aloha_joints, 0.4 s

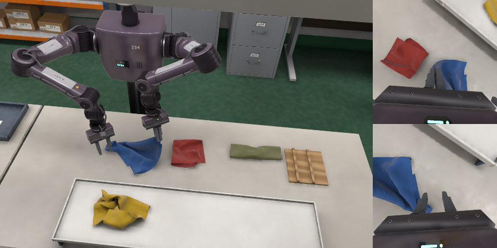R joints 101 33 -117 117 -59 -10 -46, 425 -80 899, 17 12 -98, 59 -81 0, 36. L joints 119 26 -126 136 -71 -11 47, 366 160 945, 28 19 -94, 55 -83 0, 3. Torso joints 748. Base. Camera 1403 340 2130, -69 -4 -72, -9 100 3
[2.070, 0.455, -2.199, 2.371, -1.240, -0.193, 0.820, 0.02, 1.761, 0.572, -2.039, 2.038, -1.031, -0.168, -0.794, 0.33, 0.748, 0.000, 0.000, 0.000]

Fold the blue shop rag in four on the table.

[2.073, 0.513, -2.211, 2.389, -1.206, -0.228, 0.778, 0.05, 1.738, 0.511, -2.025, 1.996, -1.035, -0.170, -0.762, 0.36, 0.748, 0.000, 0.000, 0.000]
